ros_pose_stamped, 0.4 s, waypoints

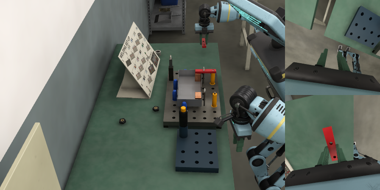R 297 -662 93, 0 1 -100, -99 12 0, 23. L 391 399 237, 1 0 -100, 0 -100 0, 31. Base. Camera 726 1316 1165, -1 -81 -59, -100 6 -7
right_pose: {position: {x: 0.2969, y: -0.6622, z: 0.0927}, orientation: {x: -0.664, y: 0.747, z: 0.003, w: 0.003}}
right_gripper: {position: 0.0235}
left_pose: {position: {x: 0.3907, y: 0.3991, z: 0.2367}, orientation: {x: -1.000, y: 0.001, z: -0.003, w: 0.002}}
left_gripper: {position: 0.0315}
base: {forward: 0.0000, left: 0.0000, turn_left: 0.000}

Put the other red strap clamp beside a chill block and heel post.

right_pose: {position: {x: 0.3790, y: -0.5563, z: 0.1452}, orientation: {x: -0.771, y: 0.637, z: 0.002, w: 0.001}}
right_gripper: {position: 0.0145}
left_pose: {position: {x: 0.3912, y: 0.3993, z: 0.2365}, orientation: {x: -1.000, y: 0.001, z: -0.003, w: 0.001}}
